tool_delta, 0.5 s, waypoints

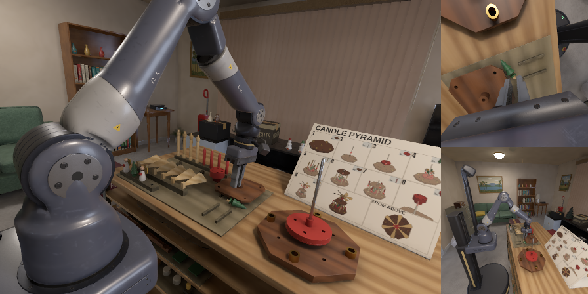R 72 314 636, -11 99 -9, -63 -14 -77, 14. Base. Camera 1287, 2 30 95, 100 -7 0

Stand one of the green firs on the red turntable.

R481495514490489465500 B500500500
